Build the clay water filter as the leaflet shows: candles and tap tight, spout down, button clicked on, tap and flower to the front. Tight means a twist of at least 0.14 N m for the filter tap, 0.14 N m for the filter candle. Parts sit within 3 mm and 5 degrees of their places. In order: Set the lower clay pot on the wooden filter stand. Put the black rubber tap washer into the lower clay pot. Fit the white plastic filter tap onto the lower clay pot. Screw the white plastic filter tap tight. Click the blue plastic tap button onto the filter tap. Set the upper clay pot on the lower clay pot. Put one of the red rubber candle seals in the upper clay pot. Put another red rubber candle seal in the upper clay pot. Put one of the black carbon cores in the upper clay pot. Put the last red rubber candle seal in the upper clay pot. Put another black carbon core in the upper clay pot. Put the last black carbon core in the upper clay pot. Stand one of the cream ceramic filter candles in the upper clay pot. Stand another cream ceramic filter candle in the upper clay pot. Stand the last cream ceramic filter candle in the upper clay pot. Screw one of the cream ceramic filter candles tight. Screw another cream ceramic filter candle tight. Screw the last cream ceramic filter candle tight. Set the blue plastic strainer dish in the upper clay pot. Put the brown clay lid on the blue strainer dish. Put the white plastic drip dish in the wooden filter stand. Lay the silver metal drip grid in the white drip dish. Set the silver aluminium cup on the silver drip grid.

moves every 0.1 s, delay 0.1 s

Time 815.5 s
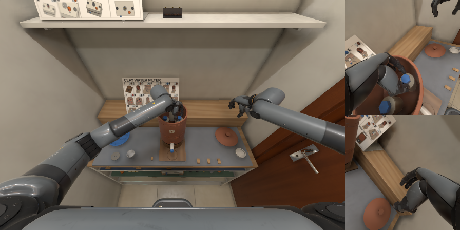C550 R594628364508600501472501596052t517512624i527581625m506581624r487541566e627560258 L511635360516595474453484413017t516478623i525432625m506457570r487460562e424596291 E500550

L499500499500491500500t501499500m500499504r500500504
L499500499500487500500
L499499499500484500500m500500502
L499500498500483500500m500500501
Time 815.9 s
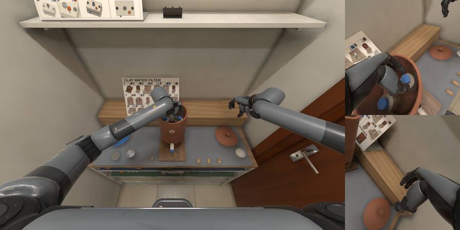C550 R594628364508600501472501596052t517512624i527581625m506581624r487541566e628560258 L511635360521595477470484406017t517477624i526431625m506456574r487460566e424598288 E500550

L499500498500483500500
L499500499500484500500e502505496
L500500499500484500500t500499500
L500500499500483500500
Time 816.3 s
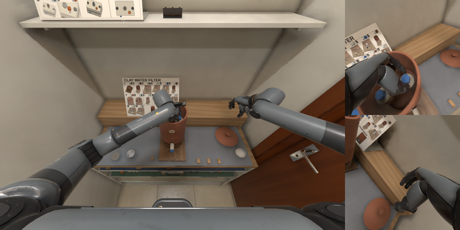C550 R594628364508600501472501596052t517512624i527581625m506581624r487541566e628560258 L511635360526595483495484401018t516478624i526431625m506456575r487460566e425601286 E500550

L500500498500483500500
L500500498500483501500
L500500499500483501500t502498500
L500501499500483500500
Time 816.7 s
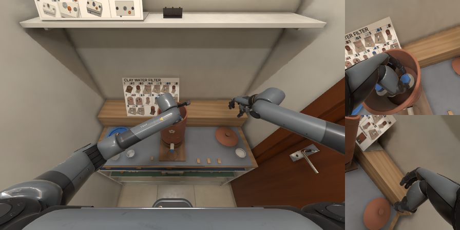C550 R594628364508600501472501596052t517512624i527581625m506581624r487541566e628560258 L510635360529595491521484403017t516478624i526431625m506456575r487460566e429605284 E500550

L500501498500483500500t501497500
L500500498500484500500
L500500499500484501500
L500500499500487501500e509501501
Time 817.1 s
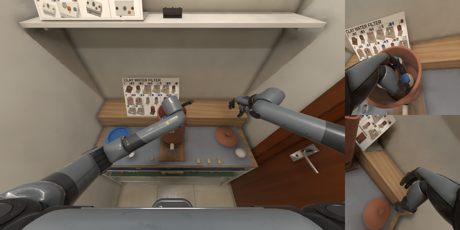C550 R594628364508600501472501596052t517512624i527581625m506581624r487541566e628560258 L510635360531595498544484412016t517476624i526431625m506456575r487460566e435607283 E500550

L500500499500491500500e505500501
L500500500500495500500
hold
Lt501499500
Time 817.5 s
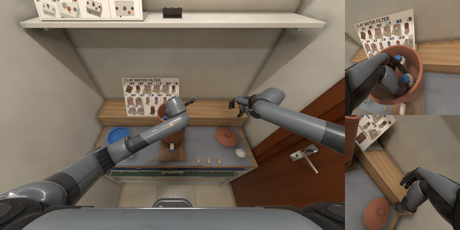C550 R594628364508600501472501596052t517512624i527581625m506581624r487541566e627560258 L510635359531595501552484416016t517476624i526431625m506456575r487460566e436607283 E500550

Li500503500
Lt500499500i499505500
hold
Li500505500
Li499505500
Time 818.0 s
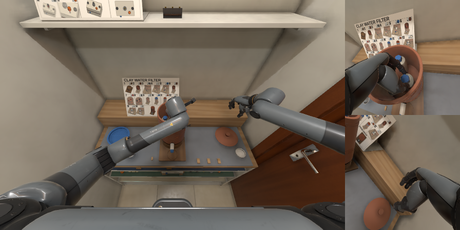C550 R594628364508600501472501596052t517512624i527581625m506581624r487541566e627560258 L510635359531595501552484416014t517476624i525435625m506456575r487460566e436607283 E500550

Li499505500
hold
Lt501493499i500505498
Lt501487497i499510496m500500497r500500497
Lt502483496i499514495
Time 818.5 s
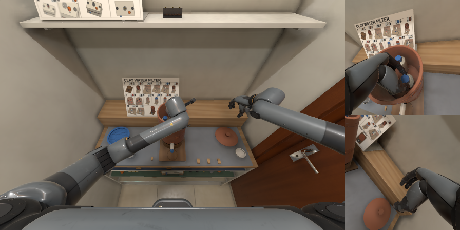C550 R594628364508600501472501596052t517512624i527581625m506581624r487541566e628560258 L510635359531595501552484416011t516475624i525439625m506456574r487460566e436607283 E500550

Li499513495m500500497r500500497
L499500500t502484496i499514495m500500497r500500497
Lm500500497r500500497
L499500501500504500500m500500497r500500497
